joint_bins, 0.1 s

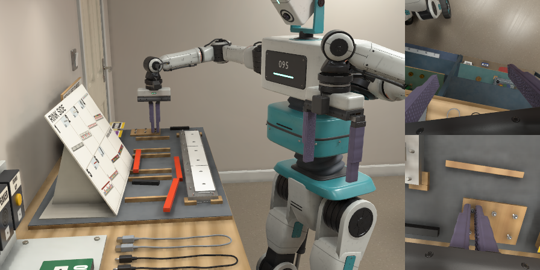R joints 83 92 -90 95 -90 83 -66, 357 -560 34, 0 0 -100, 93 -36 0, 8. L joints 123 89 -100 124 -76 109 -144, 310 400 180, 0 0 -100, 0 100 0, 128. Torso joints 403. Base. Camera 972 1128 531, -42 -86 -28, -90 44 -1

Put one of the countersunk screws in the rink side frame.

130 129 131 129 128 133 128 11 128 128 128 128 128 128 128 255 128 128 128 128
